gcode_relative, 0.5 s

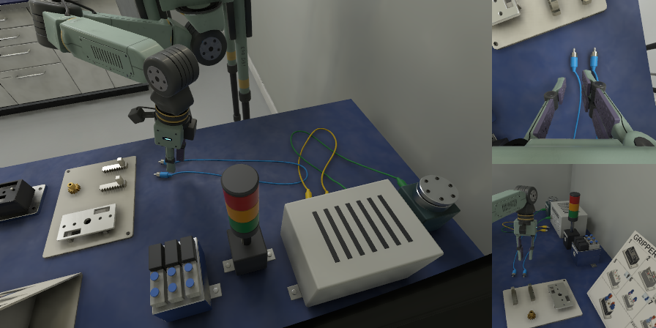R 585 -144 930, -8 -24 -97, -95 31 0, 27. Base. Camera 1018 -46 1394, -62 12 -77, 24 97 -4

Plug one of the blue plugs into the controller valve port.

G91 G1 X-7.8 Y-23.8 Z-24.8 A-0.5 B-0.2 C0.0 S26.8
